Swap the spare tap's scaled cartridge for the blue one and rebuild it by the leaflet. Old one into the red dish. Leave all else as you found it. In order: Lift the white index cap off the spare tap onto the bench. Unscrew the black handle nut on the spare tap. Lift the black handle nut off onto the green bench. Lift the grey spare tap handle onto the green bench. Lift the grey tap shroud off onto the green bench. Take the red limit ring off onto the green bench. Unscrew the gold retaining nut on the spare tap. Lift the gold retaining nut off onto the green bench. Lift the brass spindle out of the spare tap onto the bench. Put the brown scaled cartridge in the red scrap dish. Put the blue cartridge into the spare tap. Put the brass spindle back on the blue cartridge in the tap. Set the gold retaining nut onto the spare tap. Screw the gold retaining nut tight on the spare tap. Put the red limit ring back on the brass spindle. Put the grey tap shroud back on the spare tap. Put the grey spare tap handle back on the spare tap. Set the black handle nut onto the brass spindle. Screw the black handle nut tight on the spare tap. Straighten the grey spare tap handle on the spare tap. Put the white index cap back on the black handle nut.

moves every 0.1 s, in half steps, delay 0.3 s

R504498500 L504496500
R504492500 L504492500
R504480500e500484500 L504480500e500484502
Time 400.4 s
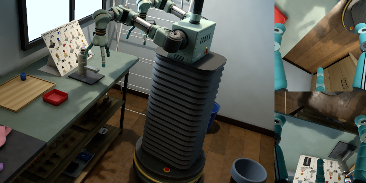C530 R523682747500600500442500418142t500418647i571541647m429541647e560631806 L465684651500600500558500582142t500582647i571459647m429459647e494633714

R502460500e500466500 L502460502e500466502
R502442500e500448500 L502442502e502448502
R504436500e502442500 L504434502e502442502
R504440500e502446500 L504438500e502444500
R504450502e500454502 L504448500e500454502
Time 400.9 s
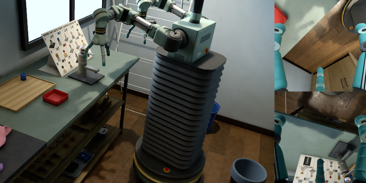C530 R524681747501600500442500418142t500418647i571541647m429541647e560628806 L465682651500600500558500582142t500582647i571459647m429459647e494630713

R502450502e500454502 L502450500e500454502
R502450502e500454502 L502450500e500454502
R502456500e498458502 L502454500e500458502
R504472500e498474502 L504472500e498474502
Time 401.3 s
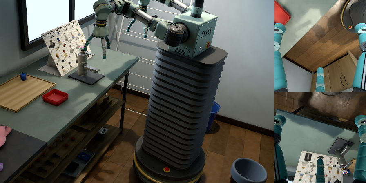C530 R524669747500600500442500418142t500418647i571541647m429541647e561618806 L465670651500600500558500582142t500582647i571459647m429459647e495620713

Re498488502
hold
hold
hold
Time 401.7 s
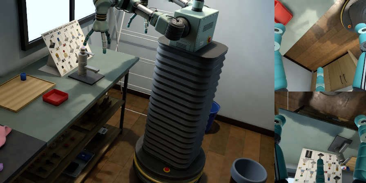C530 R523662747500600500442500418142t500418647i571541647m429541647e560611806 L465663651500600500558500582142t500582647i571459647m429459647e494612713

hold
hold
B501503501
B503508505
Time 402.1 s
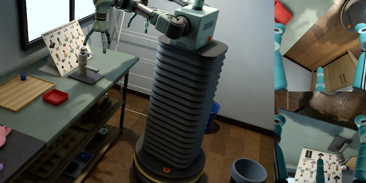C530 R523662747500600500442500418142t500418647i571541647m429541647e560610806 L465663651500600500558500582142t500582647i571459647m429459647e494612713

B505516509
B507524513
B510531516
B512538520
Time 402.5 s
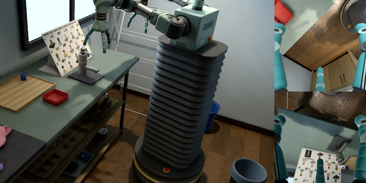C530 R522662746500600500443500418142t500418647i571541647m429541647e559610805 L465662649500600500557500582142t500582647i571459647m429459647e493612712

B513544524
B514550527
B516555530
B518559532
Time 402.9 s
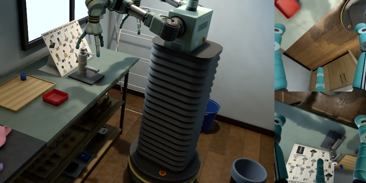C530 R508662733500600500447500415142t500418647i571541647m429541647e544610795 L456663633500600500553500585142t500582647i571459647m429459647e483612699

B518563534
B519565536
B519568537
B520568537
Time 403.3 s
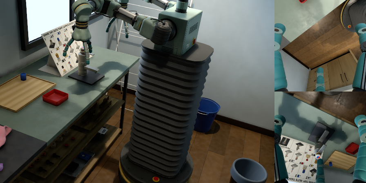C530 R488662709500600500454500411142t500418647i571541647m429541647e519610776 L444663605500600500546500589142t500582647i571459647m429459647e466612675

B520569537
B520568537
B519566536
B518563534
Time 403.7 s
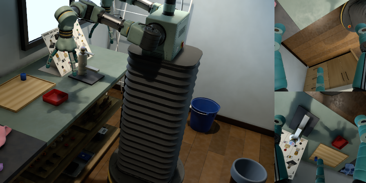C530 R466662678500600500464500407142t500418647i571541647m429541647e491610748 L433663570500600500536500593142t500582647i571459647m429459647e448612643

B518560532
B517556530
R505498504 B515551528
B513546525
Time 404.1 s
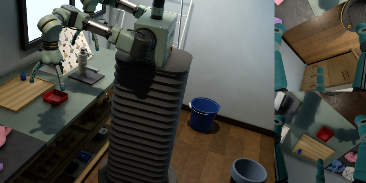C530 R447662646500600500473500404142t500418647i571541647m429541647e465610718 L425663536500600500526500596142t500582647i571459647m429459647e433612609

B512540522
B510533518
B508526514
B506518510
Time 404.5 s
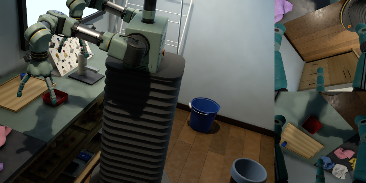C530 R437662624500600500480500402142t500418647i571541647m429541647e447610693 L422663512500600500520500598142t500582647i571459647m429459647e424612581

B503511506
hold
hold
hold
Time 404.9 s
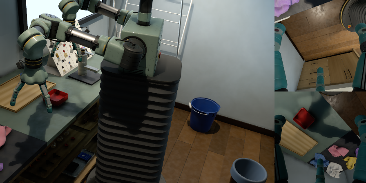C530 R431662608500600500485501401142t500418647i571541647m429541647e438610679 L421663496500600500515500599142t500582647i571459647m429459647e420612567

hold
hold
hold
R502498501 L502498501 E489501
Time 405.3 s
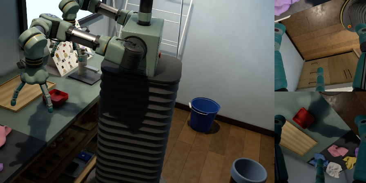C530 R431662608500600500485500401142t500418647i571541647m429541647e437610678 L422662496500600500515500599142t500582647i571459647m429459647e420612565

E467503
E435506
E402508
E373511
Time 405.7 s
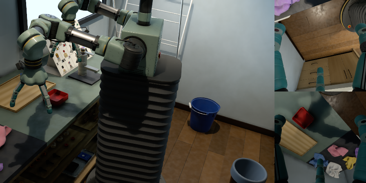C530 R430662608500600500485500401142t500418647i571541647m429541647e437610677 L421663495500600500515500599142t500582647i571459647m429459647e419612564

E351512
E339514
E335514
E342514
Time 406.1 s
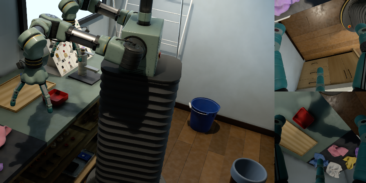C530 R431662608500600500485500401142t500418647i571541647m429541647e437610677 L422663496500600500515500599142t500582647i571459647m429459647e420612565

E359512
E385510
E418507
E452504
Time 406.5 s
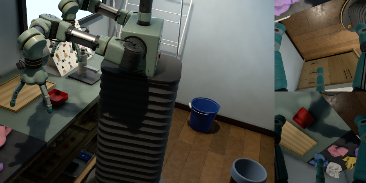C530 R431662608500600500485500401142t500418647i571541647m429541647e437610677 L422663495500600500515500599142t500582647i571459647m429459647e420612565

hold
hold
hold
L503496502
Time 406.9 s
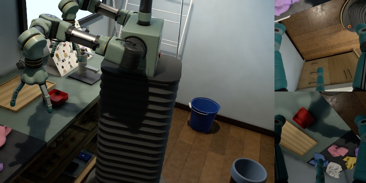C530 R431662608500600500485500401142t500418647i571541647m429541647e437610677 L422663496500600500515500599142t500582647i571459647m429459647e420612565

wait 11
R504504514500498500500t500506500i495497500m505497500
R504508530499496502500t500512500i490494500m510494500
R505508556499494502500t500511500i490494500m510494500
R506502579500494500500t500509499i491495499m509495499
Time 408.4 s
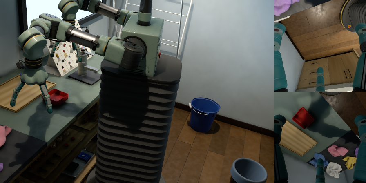C530 R431662608500600500485500401142t500418647i571541647m429541647e437610677 L422663495500600500515500599142t500582647i571459647m429459647e420612565

R506496602500494500500t500506500i491495500m509495500
R507494617500492500500t500505500i490495500m510495500
R507492628500492500500t500506500i490494500m510494500
R508492631500490500500t500507500i490494500m510494500
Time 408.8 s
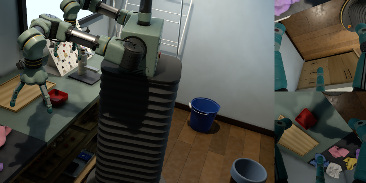C530 R431663616500600500488500401121t500431647i559534647m441534647e439612685 L422663495500600500515500599142t500582647i571459647m429459647e420612565

R507490633503490499500t500508500i490494500m510494500
R508490631502490501500t500508500i490494500m510494500
R506492630502490501500t500508500i490494500m510494500
R508494631500490500500t500508500i496498500m504498500
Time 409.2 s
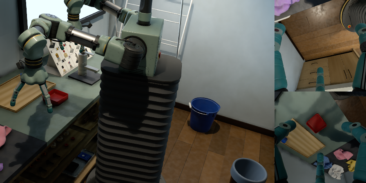C530 R431662637500600499493499400097t500439647i547527647m453527647e448611705 L422663496500600500515500599142t500582647i571459647m429459647e420612565

R508496631501490498500t500508500i495497500m505497500
R508498631501490498500t500511500
R506504630502490501500t500504500i494497499m506497499
R505508629502490501500t500517496i477487492m523487492
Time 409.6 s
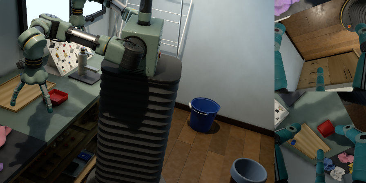C530 R432661660499600500499500400074t500449647i536521647m464521647e463611724 L422663496500600500515500599142t500582647i571459647m429459647e420612565

R506518627502490501500t500503500i498499500m502499500
R505526625503490499500t500501500i505503501m495503501
R505542616502490501500
R505554604502490501500i506503501m494503501
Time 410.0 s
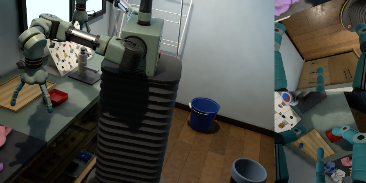C530 R433662681500600499505499400061t500458647i532518646m469518646e479612737 L422663496500600500515500599142t500582647i571459647m429459647e420612565

R505566581500492500500
R503566555502492501500
R502558529502494501500
R502544513502494501500
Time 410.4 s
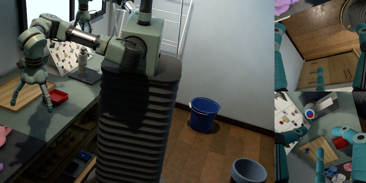C530 R433668703500600500511500401058t500462646i531518646m469518646e492617744 L422663496500600500515500599142t500582647i571459647m429459647e420612565

R502524501
R503510499
hold
hold
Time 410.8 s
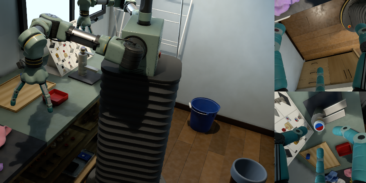C530 R434680713500600500516500401060t500462646i533519646m467519646e496622746 L422663496500600500515500599142t500582647i571459647m429459647e420612565

hold
R502496497
hold
R503494495
R503492495
hold
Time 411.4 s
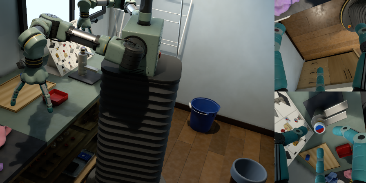C530 R434682713500600500516500401060t500462646i533519646m467519646e496623746 L422663496500600500515500599142t500582647i571459647m429459647e420612565

hold
hold
R501512498t500504500i496498500m504498500
R502530501
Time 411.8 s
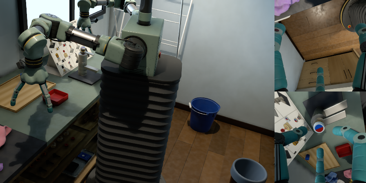C530 R434681713500600500516500401060t500462646i533519646m467519646e496623746 L422663496500600500515500599142t500582647i571459647m429459647e420612565

R502552501t500504500i496498500m504498500
R502562501t500504500i497498500m503498500
R503558499t500507498i490495497m510495497
R503544499t500502500i498499500m502499500e490512497
R501524498500502500500t500503501i497498501m503498501
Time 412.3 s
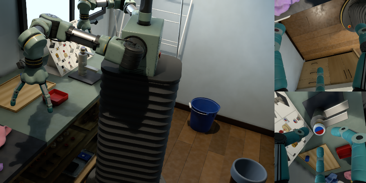C530 R434686713500600500516500401052t500466646i529517646m471517646e496625746 L422663496500600500515500599142t500582647i571459647m429459647e420612565

Ri499499502m501499502
Rt500503501i497498501m503498501
Rt500505500i495497500m505497500
R504496498500498500500t500505500i495497500m505497500
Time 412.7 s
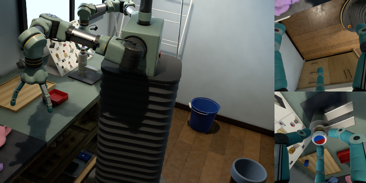C530 R434695713500600500516500401042t500470646i525514646m475514646e496628746 L422663496500600500515500599142t500582647i571459647m429459647e420612565

Rt500505500i495497500m505497500
Rt500505500i495497500m501500500
R503498499t500507498i491495496m510494496
Rt500518491i477487485m524486485
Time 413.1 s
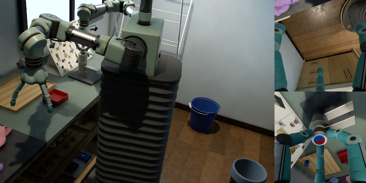C530 R433695713500600500516500401032t500475647i520511647m480512647e496628746 L422663496500600500515500599142t500582647i571459647m429459647e419612565

Rt500522487i472484480m530482479
Rt500522488i474485482m529483481
Ri475485483
hold
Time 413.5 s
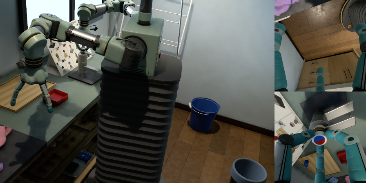C530 R434695713500600500516500401027t500477647i517510647m481511647e496628746 L422663496500600500515500599142t500582647i571459647m429459647e419612565

R503496499
hold
hold
R501496498
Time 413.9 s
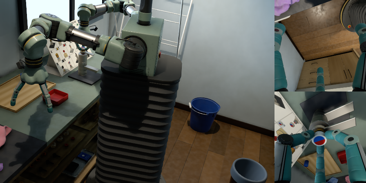C530 R434696713500600500516500401026t500478646i517510646m482511646e496628746 L422663496500600500515500599142t500582647i571459647m429459647e419612565

R501492498
R501484498
R502472497
R502458497t500523489i473485482m529481480
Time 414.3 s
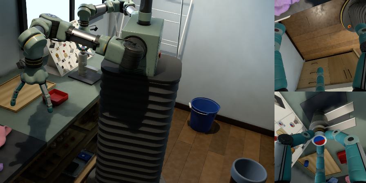C530 R434696713500600500516500401026t500478646i517510646m482511646e496628746 L422663496500600500515500599142t500582647i571459647m429459647e420612565

R499454486t500521489i475486483m527482481
R492454466
R483470437
R474492412
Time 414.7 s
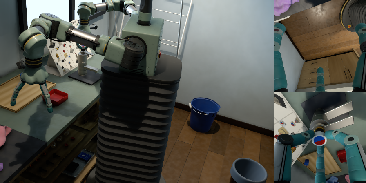C530 R434693713500600500516500401026t500478646i517510646m482511646e496627746 L422663496500600500515500599142t500582647i571459647m429459647e419612565

R470518395
R467538389
R467556392i476485484m528483481
R471570398
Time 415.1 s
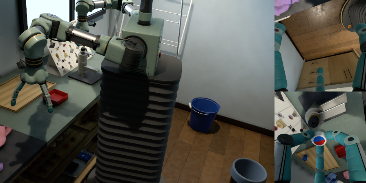C530 R431687705500600500516500401026t500478646i516510646m481510646e490624744 L422663496500600500515500599142t500582647i571459647m429459647e420612565

R475582407
R479592416
R482602427t500525487i473484482m531481478e438560447
R485610438t500528485i470482478m534480474
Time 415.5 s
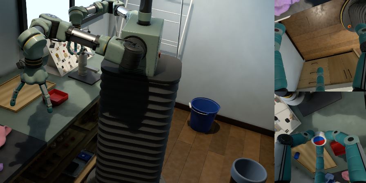C530 R425694688500600500516500401026t500477646i516510646m481510646e474629736 L421663496500600500515500599142t500582647i571459647m429459647e419612565

R488614452t500530482i467480474m537478470
R490614465
R494608478
R497598489
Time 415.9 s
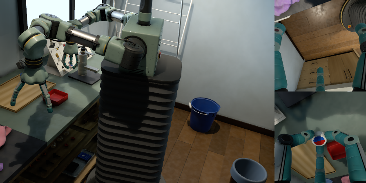C530 R421713672501600500516500401026t500478646i516510645m481510646e463639727 L422663496500600500515500599142t500582647i571459647m429459647e420612565

R499580495
R501560498
R501536498t499527485i470482478m534478473
R503516499t499522489i476485484m528481480
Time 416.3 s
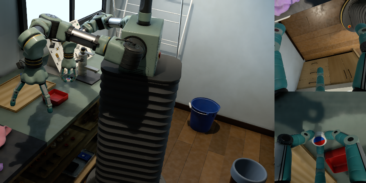C530 R419733667501600500516500401025t500478646i516510645m481511646e460652721 L422663496500600500515500599142t500582647i571459647m429459647e420612565

Rt499521490i477486485m528482481
hold
hold
hold
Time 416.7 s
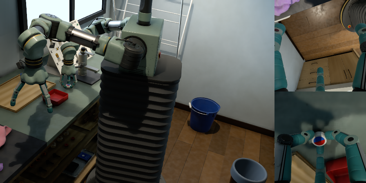C530 R419742667500600500516500401026t500478646i516510645m481511646e460658719 L422663496500600500515500599142t500582647i571459647m429459647e420612565

hold
R502496501
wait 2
R502498501
R502502501
R502504501
R503506499
R503506499
